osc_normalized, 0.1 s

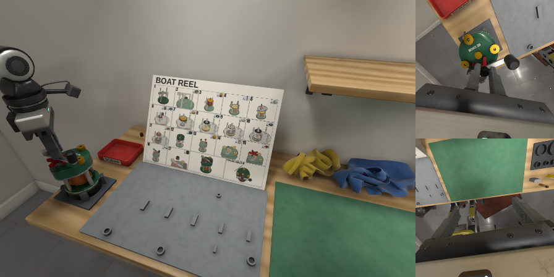R 370 -330 362, 0 0 -100, 0 -100 0, 110. L 419 471 166, 0 0 -100, -72 -69 0, 19. Base. Head 13 36. Camera 125 20 481, 79 18 -58, 23 -97 0

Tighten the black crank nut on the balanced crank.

[0.000, 0.000, 0.000, 0.000, 0.000, 0.000, -1.00, -0.009, -0.006, 0.000, 0.000, 0.000, -0.351, 1.00, 0.000, 0.000, 0.000, 0.000, 0.000]
